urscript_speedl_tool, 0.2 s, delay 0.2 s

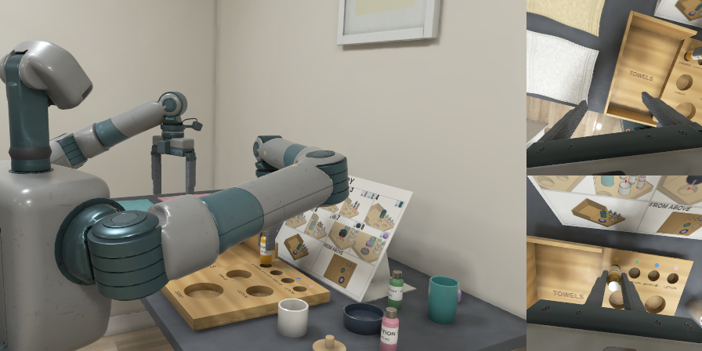R 22 432 1324, 0 100 0, 47 0 -88, 31. L -252 330 1445, 0 100 0, 78 0 -62, 128. Base. Camera 1324, 1 18 98, 100 -3 0

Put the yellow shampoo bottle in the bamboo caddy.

speedl(in_tool([-0.006, 0.006, 0.014, 0.00, 0.00, 0.00]), a=5) # right
rq_move(205) # right
speedl(in_tool([0.000, 0.000, 0.000, 0.00, 0.00, 0.00]), a=5) # left
rq_move(0) # left
set_base([0.000, 0.000, 0.00])
